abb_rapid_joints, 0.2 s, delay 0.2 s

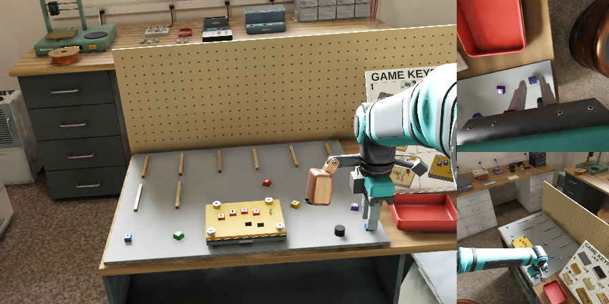R joints 29 6 113 0 61 -96, 598 -291 778, 1 0 -100, -92 38 0, 27. Base. Camera -30 287 1412, 81 -34 -49, -42 -91 -6
MoveAbsJ [28.5,5.8,112.9,0.4,61.0,-96.1], vmax, fine, tool0;
g_MoveTo 26.8;
Set_base [0.0,0.0,0.0];

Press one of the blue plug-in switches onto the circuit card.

MoveAbsJ [28.6,6.4,113.3,0.4,60.0,-96.1], vmax, fine, tool0;
Set_base [0.1,0.0,0.0];
